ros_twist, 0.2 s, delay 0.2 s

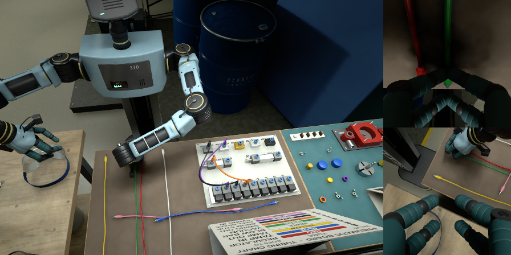R 422 -242 1138, -18 39 -91, 91 42 0, 18, tips 19 -17 131, 19 17 131, -19 17 131, -19 -17 131. L 342 -23 888, -50 1 -87, -1 -100 0, 0, tips 19 7 129, 19 -6 129, -19 -6 128, -19 6 128. Base. Camera 853 131 1786, -56 11 -82, 16 99 3

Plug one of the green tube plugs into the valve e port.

right_twist: {linear: {x: 0.000, y: 0.000, z: 0.000}, angular: {x: 0.00, y: 0.00, z: 0.00}}
right_gripper: {position: 0.019}
right_thumb: {thumb_x: 0.000, thumb_y: 0.000, thumb_z: 0.000}
right_index: {index_x: 0.000, index_y: 0.000, index_z: 0.000}
right_middle: {middle_x: 0.000, middle_y: 0.000, middle_z: 0.000}
right_ring: {ring_x: 0.000, ring_y: 0.000, ring_z: 0.000}
left_twist: {linear: {x: -0.104, y: -0.001, z: -0.002}, angular: {x: 0.00, y: 0.00, z: 0.00}}
left_gripper: {position: 0.000}
left_thumb: {thumb_x: 0.000, thumb_y: -0.007, thumb_z: -0.002}
left_index: {index_x: 0.000, index_y: 0.010, index_z: -0.005}
left_middle: {middle_x: 0.000, middle_y: 0.010, middle_z: -0.002}
left_ring: {ring_x: 0.000, ring_y: -0.007, ring_z: -0.002}
cmd_vel: {linear: {x: 0.000, y: 0.000}, angular: {z: 0.00}}
